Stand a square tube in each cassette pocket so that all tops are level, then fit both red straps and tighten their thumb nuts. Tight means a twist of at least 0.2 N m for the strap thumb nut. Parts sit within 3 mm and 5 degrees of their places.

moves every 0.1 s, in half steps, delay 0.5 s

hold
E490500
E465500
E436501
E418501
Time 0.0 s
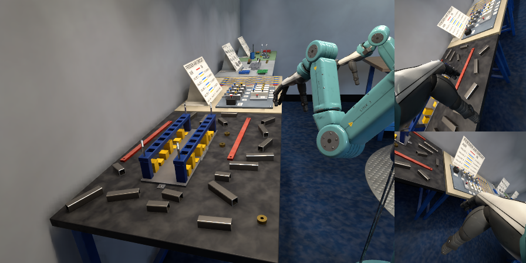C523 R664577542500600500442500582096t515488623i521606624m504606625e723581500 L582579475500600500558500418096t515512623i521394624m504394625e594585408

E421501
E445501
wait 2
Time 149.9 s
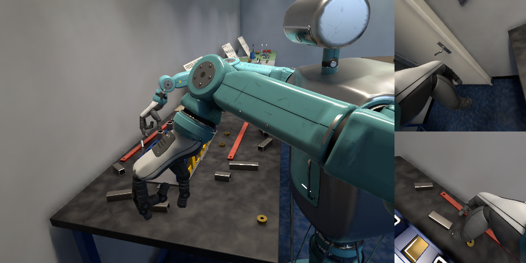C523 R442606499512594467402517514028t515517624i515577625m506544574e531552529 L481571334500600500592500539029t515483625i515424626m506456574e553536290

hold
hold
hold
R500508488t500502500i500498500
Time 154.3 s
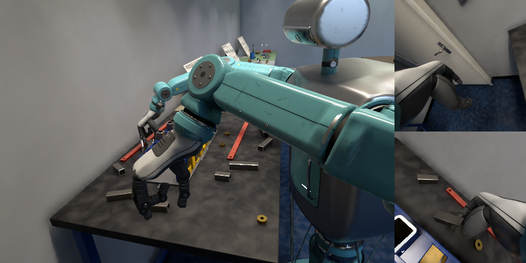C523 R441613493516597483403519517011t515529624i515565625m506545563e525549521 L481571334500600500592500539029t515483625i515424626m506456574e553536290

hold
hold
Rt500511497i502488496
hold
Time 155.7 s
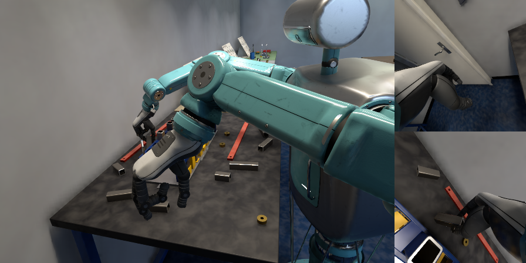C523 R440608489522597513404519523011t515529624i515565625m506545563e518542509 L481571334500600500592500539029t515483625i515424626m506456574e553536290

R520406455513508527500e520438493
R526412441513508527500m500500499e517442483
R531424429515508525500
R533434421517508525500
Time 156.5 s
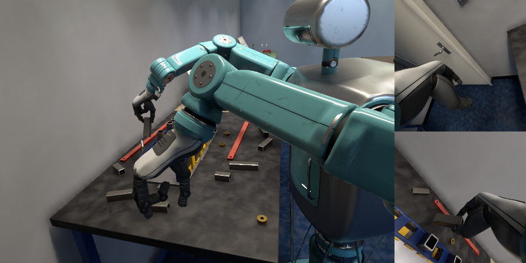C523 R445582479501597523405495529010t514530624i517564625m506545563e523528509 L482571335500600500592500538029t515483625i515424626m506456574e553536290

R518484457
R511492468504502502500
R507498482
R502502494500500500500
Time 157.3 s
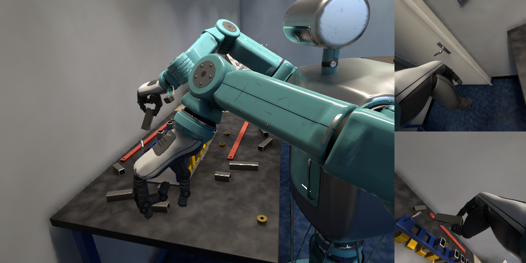C523 R454567454482590539411468532010t515530624i517564625m506545563e523515489 L482571335500600500592500538029t515483625i515424626m506456574e553536290

hold
hold
L502500502
Rt506530488
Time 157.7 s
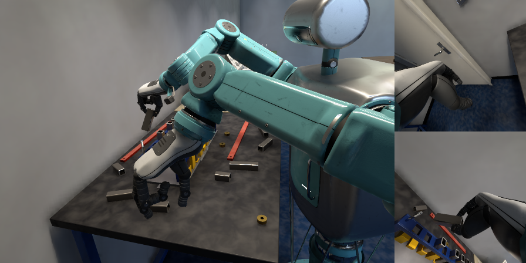C523 R455567453482590539411468532010t515530624i517564625m506545563e523515488 L482571335500600500592500538029t515483625i515424626m506456574e553536290

L500500502
hold
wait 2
R498514500506502500500
R496532502510504500500
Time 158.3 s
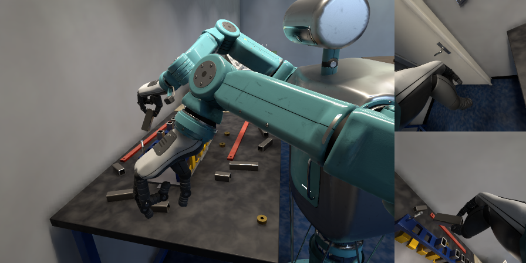C523 R455567453482590539411468532010t516530624i517564625m506545563e523515488 L482571335500600500592500538029t515483625i515424626m506456574e553536290

R496550500510504498500
R498560498508504498500
R500556496508504498500
R500546496
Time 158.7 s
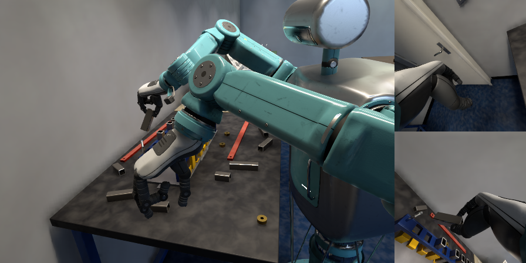C523 R455567453482590539411468532010t517530624i517564625m506545563e523515488 L482571335500600500592500538029t515483625i515424626m506456574e553536290

R500528498e486524497
R500512500e490520508
hold
hold
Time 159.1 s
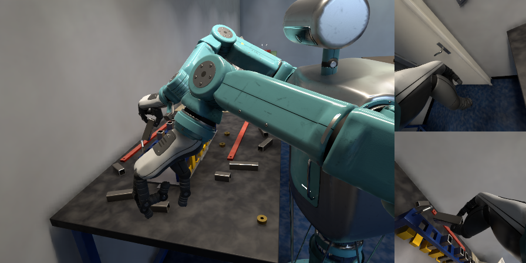C523 R454578453484587546412467533010t517530624i517564625m506545563e519519484 L482571335500600500592500538029t515483625i515424626m506456574e553536290

hold
hold
hold
R502506498504500496500
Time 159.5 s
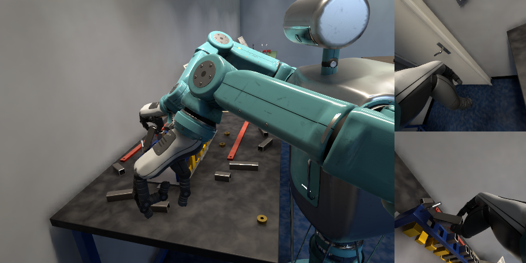C523 R454583453484587547412466533010t517530624i517564625m506545563e516524483 L482571335500600500592500538029t515483625i515424626m506456574e553536290

R502512496508498494500
R502516496
R500512498
R504508502
R506502502
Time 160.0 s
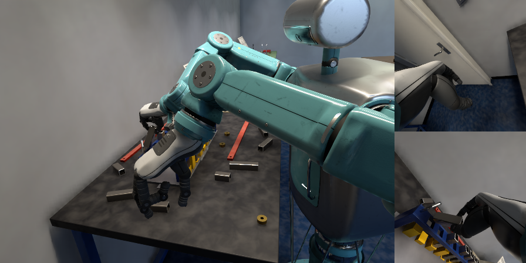C523 R454583453485587547412466533010t517530624i517564625m506545563e516524483 L482571335500600500592500538029t515483625i515424626m506456574e553536290

R512500504
R512498504500500498500
R502498500507500486500
R488498492513500472500
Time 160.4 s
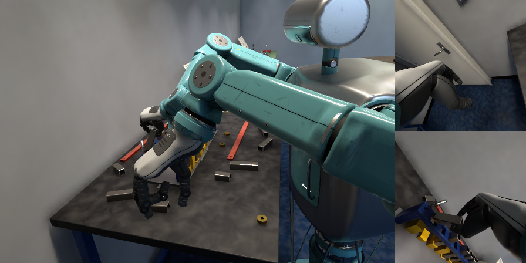C523 R454586453486585550411467531010t517530624i517564625m506545563e515525481 L482571335500600500592500538029t515483625i515424626m506456574e553536290

R479500485517500467500
R476502487517500465500
R476506489517500465500
R478508489517500467500
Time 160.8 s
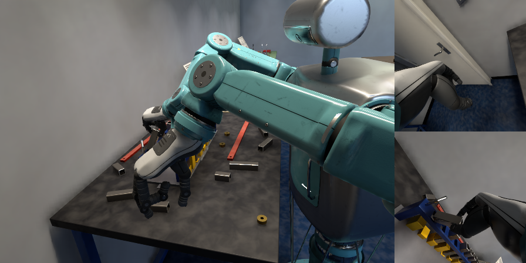C523 R456586454487585550410469531010t518530624i517564625m506545563e516525482 L482571335500600500592500538029t515483625i515424626m506456574e553536290

R482508489513500476500
R488506494507500486500
R494506498
R496506498502498500500
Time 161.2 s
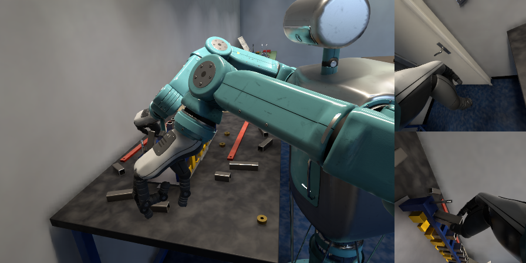C523 R453586451508579560405488528010t519530624i517564625m506545563e514528474 L482571335500600500592500538029t515483625i515424626m506456574e553536290

hold
R498502500
hold
Rt501530487
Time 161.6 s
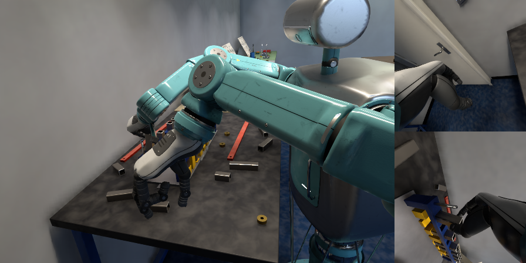C523 R450588450520572566404501528010t519530624i517564625m506545563e512534464 L482571335500600500592500538029t515483625i515424626m506456574e553536290

hold
R498504500496500502500 L500504510502496500500
R498510502490500504500 L499508526506490502500
R498520502482500505500 L498518544512482506500
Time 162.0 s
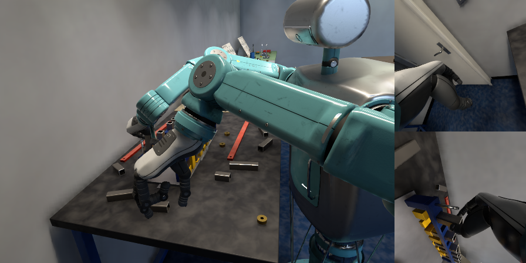C523 R450588450519572567404500528010t519530624i517564625m506545563e512535463 L482571335500600500592500538029t515483625i515424626m506456574e553536290

R498528504476500507500 L496528556516476509500
R498530504474500507500t500515496i501484495 L498538560518472511500
R500528502478500507500t501500500i500499500 L498542562518470511500
R500520500484500505500t500499500i500501500 L498542562518470513500
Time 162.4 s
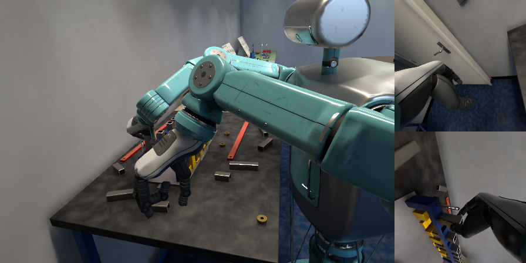C523 R450589450519573565404500528009t518531624i517564625m506545563e512535464 L482572336500600501592500540029t515483625i515424626m506456574e553536290

Rt500499500i501501500 L498542562516470513500
Rt500499500i501501500 L498544562515470515500e452502542
Rt500498500i500502500 L498544564515468515500
Rt499490500i500509500m500499504 L498544564515468515500
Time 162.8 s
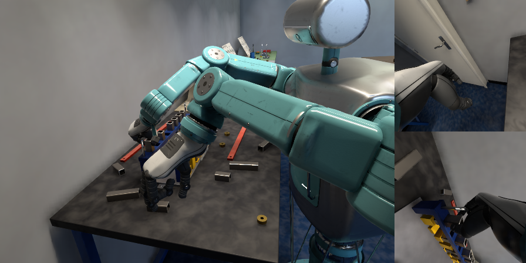C523 R449595450516584552404500528010t518530624i516565626m506545563e511535471 L481578348492599512583500555029t515483625i515424626m506456574e547536294

Rt498489500i499510500m500499506 L500544564513470517500
Rt498492500i499506500m500500507 L500546562511470518500
Rm500500506 L500546564511470518500
R500488502t499499500m500500505 L500546564511470518500e453510590
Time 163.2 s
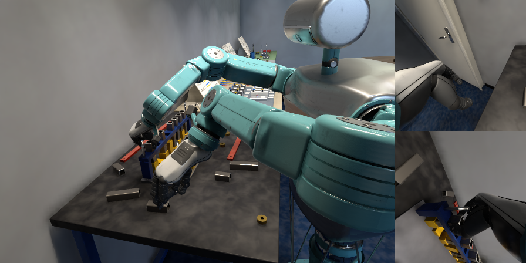C523 R449597450514587548404500528014t518528624i517567626m506545563e511535475 L480587361479596519569500572029t515483625i515424626m506456574e537537302

R500464502498500500500i499500499m500500504 L500546564509470518500e460490601
R504436504494500502500m500500502 L500544562509470520500e468488611
R508414510488500504500 L498546562507468520500e472506613
R515406521480502505500 L498546556505472518500e478524601
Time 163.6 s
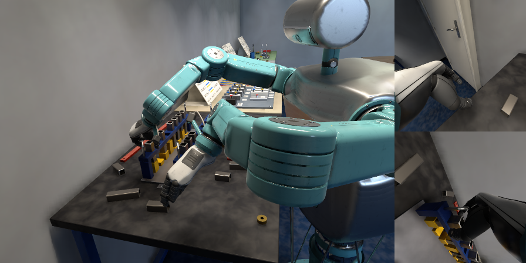C523 R449597450514587548404500528028t516518624i516576626m506544569e511535475 L479596375463590522551501586029t515483625i515424626m506456574e525541315

R525410535476502507500 L500542546503476514500e485536579
R536424549476502507500 L501530530504484510500e492532552
R550444564476502507500 L501518514502492506500e495524522
R557466574474502507500 L500508504e498512504
